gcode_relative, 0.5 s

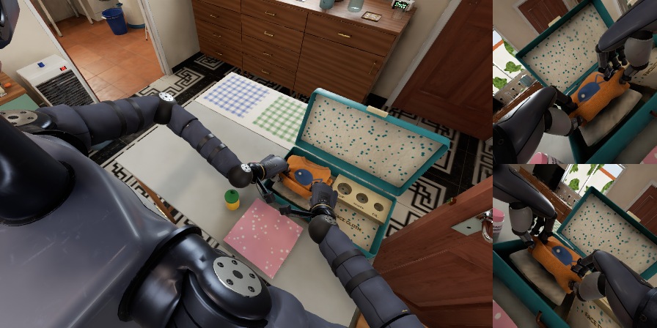R 495 -246 85, 33 13 -94, 91 23 35, 3, tips 15 42 122, 23 60 126, 4 60 126, -13 55 122, -28 55 109. L 506 -121 83, 33 -15 -93, -89 28 -36, 2, tips 18 -42 123, 21 -60 127, 4 -58 126, -12 -50 122, -28 -52 109. Base. Camera 87 -258 765, 47 33 -82, 57 -82 -1

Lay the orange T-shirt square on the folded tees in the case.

T1 G91 G1 X-13.6 Y-1.1 Z-4.6 A0.1 B6.0 C0.0 S0.0
T2 G91 G1 X-14.8 Y0.8 Z-4.3 A0.1 B6.3 C-0.1 S0.0
